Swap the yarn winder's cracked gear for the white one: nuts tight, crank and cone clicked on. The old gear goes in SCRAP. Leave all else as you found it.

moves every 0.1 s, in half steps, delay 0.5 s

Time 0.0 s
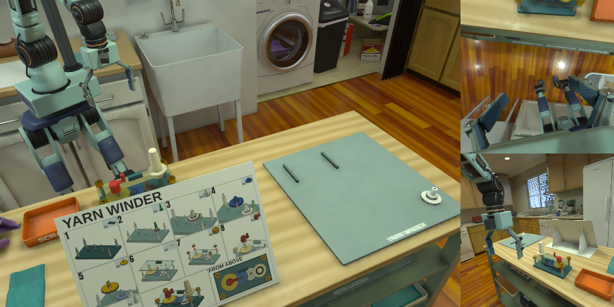C538 R391632502500600500428500431138e327520546

hold
B501501499
B502503498
B505507496
B507510494
B510514492
B512517490
B514520489
B516522487
B519525485
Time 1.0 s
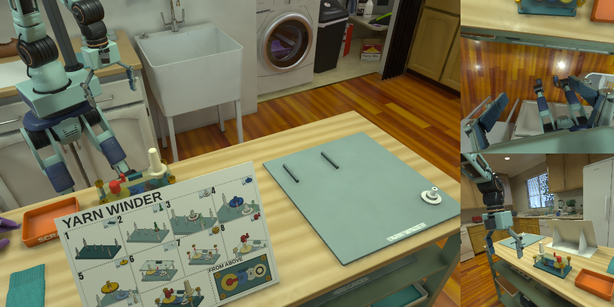C538 R392632502500600500428500431138e329520546

B520527483
B522530482
B523531481
B525533480
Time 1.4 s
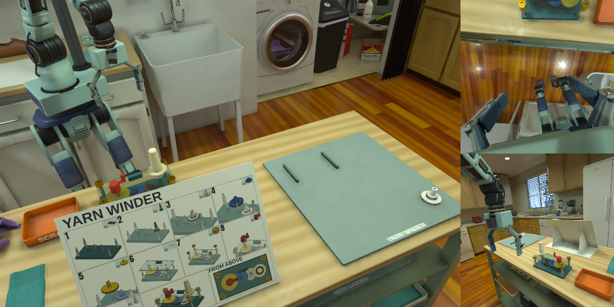C538 R399632501500600500426500433138e337520547

B526535480
B526536479
B528538477
B528538477
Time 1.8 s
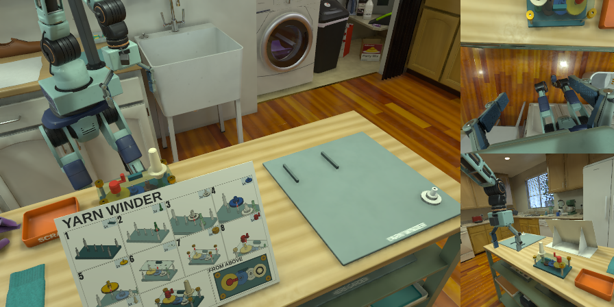C538 R411632498500600500422500437138e351520547

B529539477
B529538477
B528537477
B527537477
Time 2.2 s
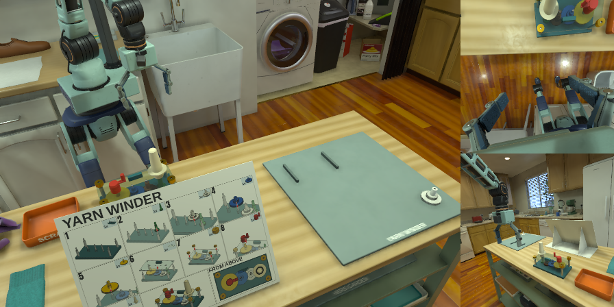C538 R425632493500600500419501442138e369520546

B527537478
B526536479
B525534480
B524532481
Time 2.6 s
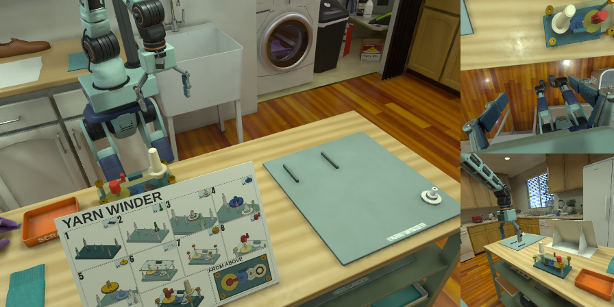C538 R441632487500600500415500448138e388520544

B522530482
B521528483
B519526484
B517523486
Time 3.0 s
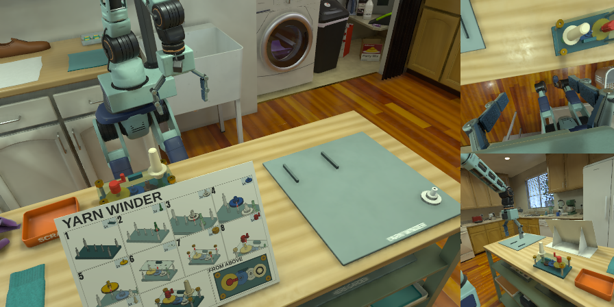C538 R455632480500600500411500454138e406520540

B515521488
B513518490
B510515491
B508511493
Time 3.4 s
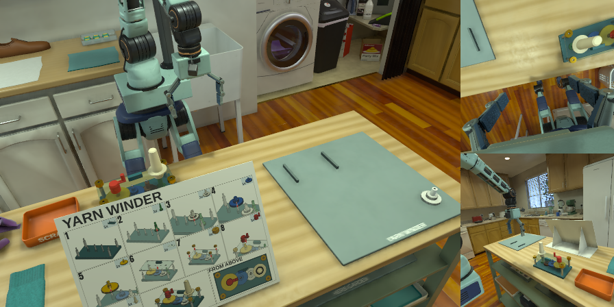C538 R467632474500600500409500459138e421520537

B506508495
B504505497
hold
hold
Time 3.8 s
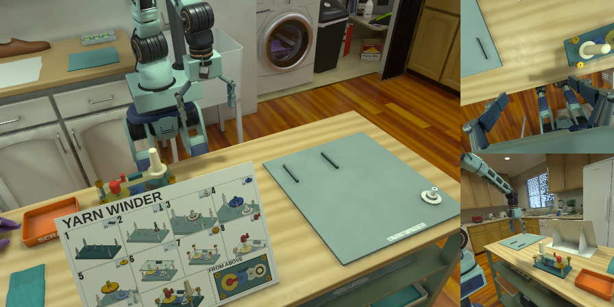C538 R475632469500600500407500462138e432520533

R478498489500518500460
R457498476500538500460
R434498463500560500460
R418496452500576500460
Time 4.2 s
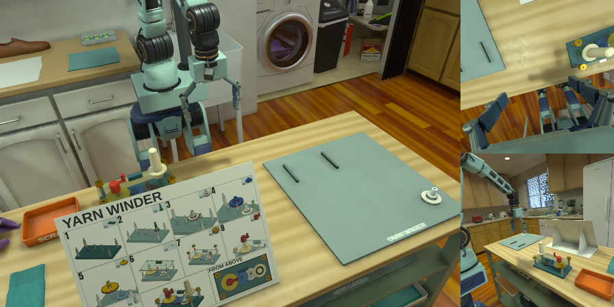C538 R478632467500600500407500464138e436520532

R411494448500582500460
R407496447500586500460
R411498450500584500461
R410500452499584502500
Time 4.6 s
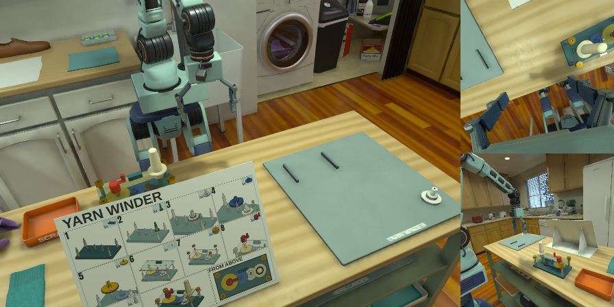C538 R473632464500600500403500477132e435520532

R417506456499580502500
R426516461499572502500
R451524475499550502500
R478526489498528501500
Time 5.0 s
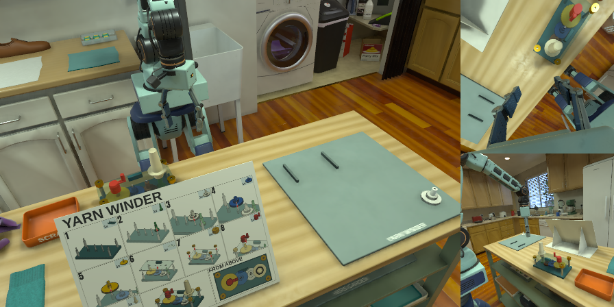C538 R454631454501600500407501537078e433521529

R494518498498514501500
R498510499
R501504498
hold
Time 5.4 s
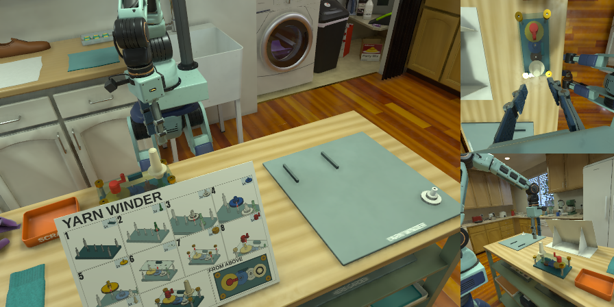C538 R436632444500600500445500583053e433523522

hold
hold
R500520500
R499542502
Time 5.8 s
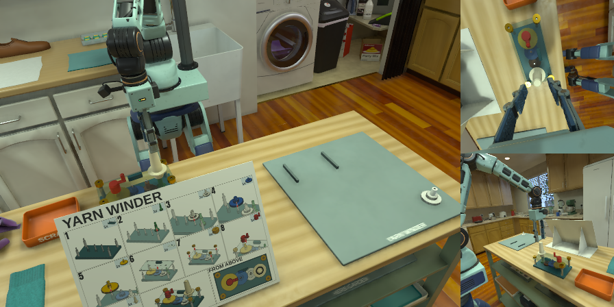C538 R433637442500600499457500590053e433524519

R501558502
R501560502
R499548502
R499532502
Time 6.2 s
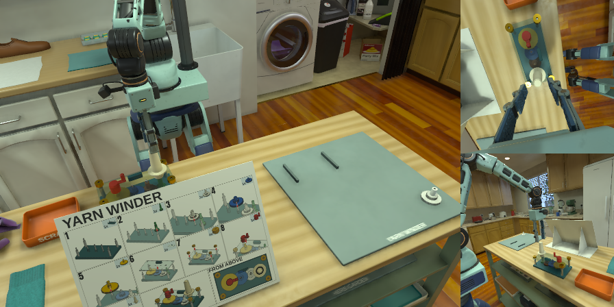C538 R433637442500600499457501590053e433524519

R500514500
R500504500
hold
R500500500500500500469
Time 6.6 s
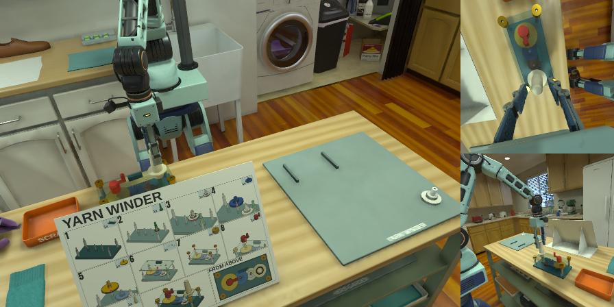C538 R433649443500600500457500590053e435526514

hold
hold
hold
hold
hold
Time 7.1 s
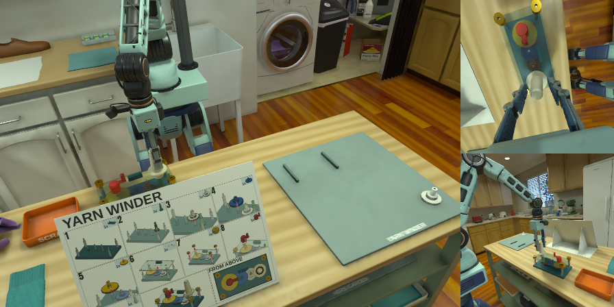C538 R433652443500600499457500590053e436527512

hold
hold
R500498500500500500490
R500490500
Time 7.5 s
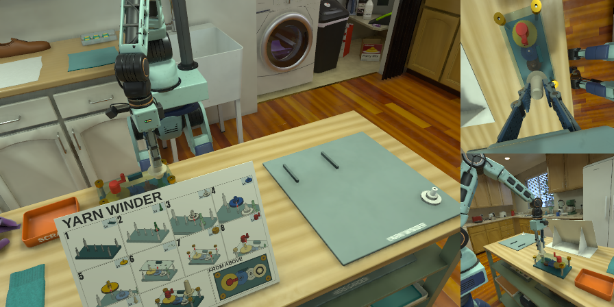C538 R433652443500600499457500590029e436527512

R500480500
R500472500
R499470498
R499482498
R500494500
hold
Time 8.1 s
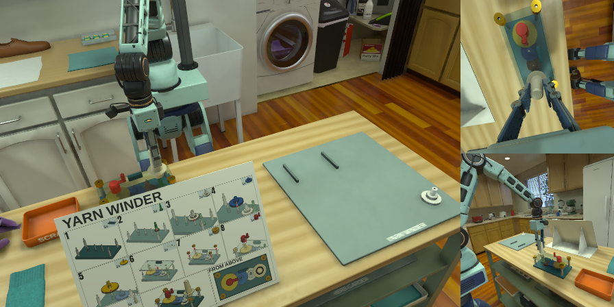C538 R433652443500600499457500590029e436527512

hold
R517498507
R537496517
R558496528
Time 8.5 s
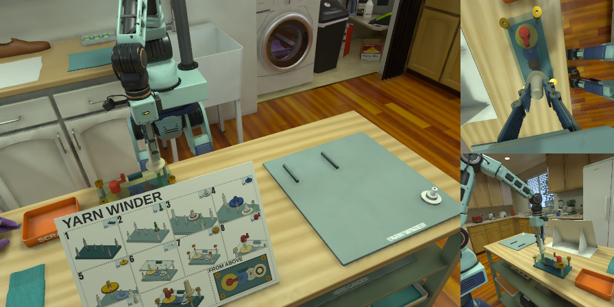C538 R433646442500600499457501590029e435526515

R575500535
R577518536
R571538534
R551560526
